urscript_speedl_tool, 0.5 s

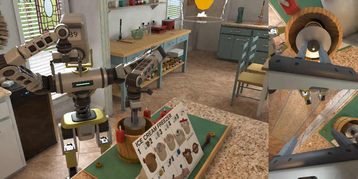R -319 398 1043, 0 100 0, 94 0 33, 110. L -2 607 989, 0 100 0, 20 0 -98, 35. Base. Camera 824, 0 41 91, 100 0 0

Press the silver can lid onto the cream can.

speedl(in_tool([0.000, 0.000, 0.000, 0.00, 0.00, 0.00]), a=5) # right
rq_move(0) # right
speedl(in_tool([0.000, 0.000, 0.016, 0.00, 0.00, 0.00]), a=5) # left
rq_move(197) # left
set_base([0.000, 0.000, 0.000])
